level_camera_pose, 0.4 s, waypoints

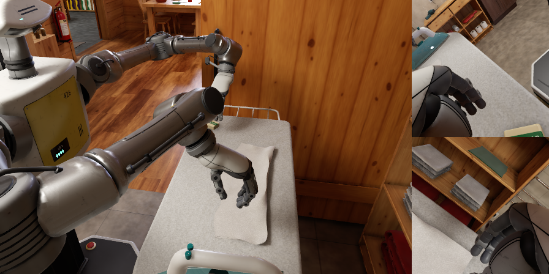R 56 485 518, 2 100 0, 99 -2 -16, 22, tips 15 32 134, 25 70 136, 7 69 136, -11 70 132. L 37 539 1024, 1 100 -1, 32 1 95, 62, tips 12 -12 134, 25 -90 136, 6 -90 135, -11 -90 131. Camera 1496, 0 54 84, 100 1 0
R514621380502600500599498484022t500500500i500500500m500500500r500500500 L509635506501600499532501595062t500500500i500500500m500500500r500500500

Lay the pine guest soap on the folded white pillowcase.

R514619379502600500599498484022t500499500i500501500 L504637513500600500558500582062
